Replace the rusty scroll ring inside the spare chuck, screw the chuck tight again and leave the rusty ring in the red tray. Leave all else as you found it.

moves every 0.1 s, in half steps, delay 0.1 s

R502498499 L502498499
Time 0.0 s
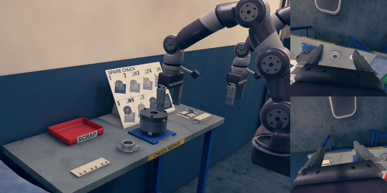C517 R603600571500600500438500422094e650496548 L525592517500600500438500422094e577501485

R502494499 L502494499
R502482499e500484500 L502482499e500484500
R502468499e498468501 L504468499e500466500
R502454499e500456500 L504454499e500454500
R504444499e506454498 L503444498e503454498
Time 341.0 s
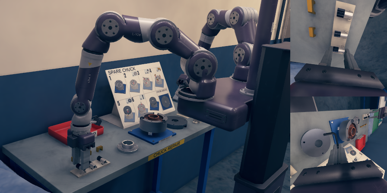C517 R545617617453571448452430448004e586514620 L450643492500600500574500433038e472520493

hold
L501500499
L501502499
L500504500
L500504500
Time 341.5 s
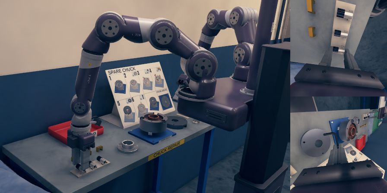C517 R545617617453571448452430448004e586514620 L450644492500600500574500433038e472520493

L501502499
L503502500
L503502500
L503502500
hold
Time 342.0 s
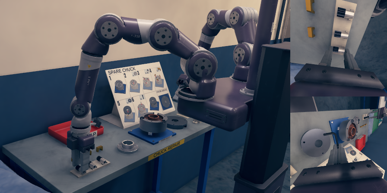C517 R545617617453571448452430448004e586514620 L450645492500600500574500433038e472521493

hold
hold
L500500500500500500514
L500500500500500500509
hold
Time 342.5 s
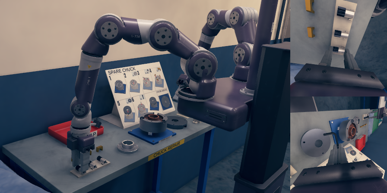C517 R545617617453571448452429448004e586515620 L450645492500600500574500433049e472522493

L503498500
hold
hold
hold
hold
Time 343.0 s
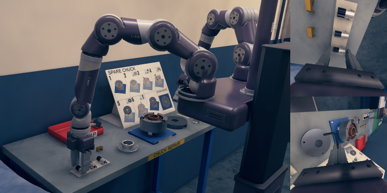C517 R545617617453571448452430448004e586514620 L450645492500600500574500433047e472522493

hold
hold
hold
hold
hold
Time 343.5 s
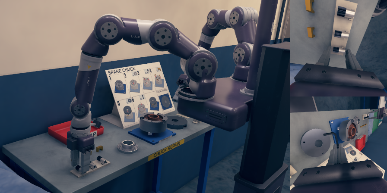C517 R545617617453571448452430448004e586514620 L450645492500600500574500433047e472522493

hold
hold
hold
hold
hold
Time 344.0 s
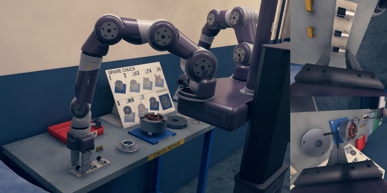C517 R545617617453571448452430448004e586514620 L450645492500600500574500433047e472522493

hold
hold
hold
hold
hold
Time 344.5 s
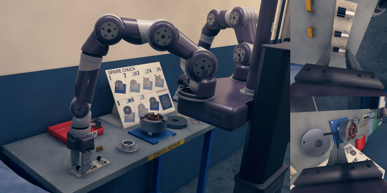C517 R545617617453571448452430448004e586514620 L450645492500600500574500433047e472522493

hold
hold
hold
hold
hold
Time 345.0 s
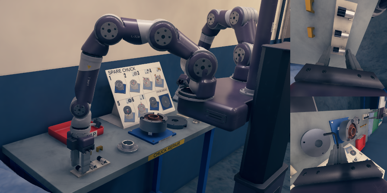C517 R545617617453571448452430448004e586514620 L450645492500600500574500433047e472522493

hold
L503492500
L503484500
L507472504500504500500
L512462510500508500505
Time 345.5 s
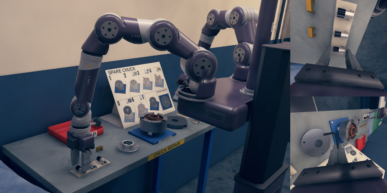C517 R545617617453571448452430448004e586514620 L450644492500600500574500433047e472521493

L522458526500514500500
L531460539500522500500
L540460553500530500500
L544460561500534500500
L546462564500534500500
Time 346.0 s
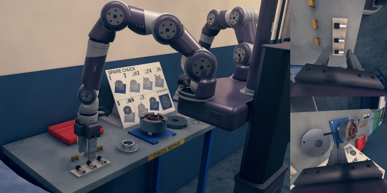C517 R545617617453571448452430448004e586515620 L456634500500600500563500422052e477510499

L549464564501534499504
L548462565501536499500
L549464566501536499500
L550466568501536499500
L550472568501536499500
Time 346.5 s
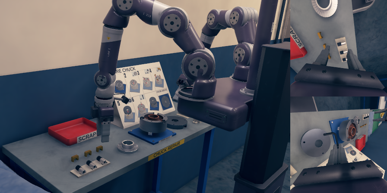C517 R545617617453571448452430448004e586514620 L468625516499600500535500406056e485500513

L552480569500536500500
L553488571500534500505
L552494572501534499500
L553496574500536497497
L556498574500536497500
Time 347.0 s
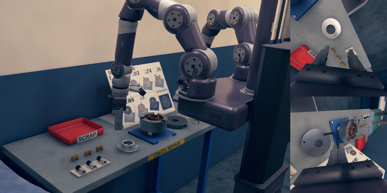C517 R545617617453571448452429448004e586514620 L481620535499600500505500400061e495495527

L556498574501536499500
L556500574503536500500
L555498572501536499500
L555500572501534499500
L556500574501534499500
